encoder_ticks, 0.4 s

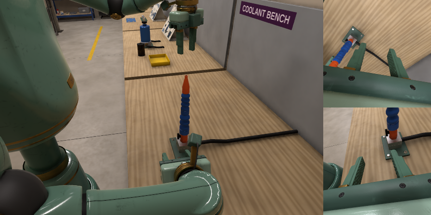R joints 11 20 -13 69 117 -92 108, 391 -145 961, 6 90 -42, 100 -6 0, 54. L joints 61 19 -52 82 110 -139 37, 507 134 1170, 1 -1 -100, 90 44 1, 45. Torso joints 549. Base. Camera 272 -537 1388, 17 82 -54, 97 -23 -3
2173,2277,1901,2835,3377,1001,3278,54,2744,2266,1458,2979,3297,462,2464,45,549,0,0,2048

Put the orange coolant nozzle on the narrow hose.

done
